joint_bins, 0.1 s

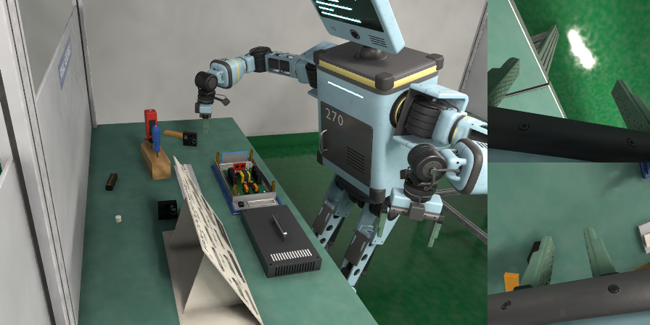R joints 78 82 -76 103 85 -81 47, 384 -498 111, 0 1 -100, 45 89 1, 36. L joints 109 102 -96 133 89 -91 79, 262 451 184, 1 1 -100, -74 68 0, 110. Torso joints 499. Base. Camera 1048 971 806, -45 -76 -46, -88 48 6

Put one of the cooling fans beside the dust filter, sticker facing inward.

128 125 130 110 129 127 120 83 128 128 128 128 128 128 128 255 128 128 128 128
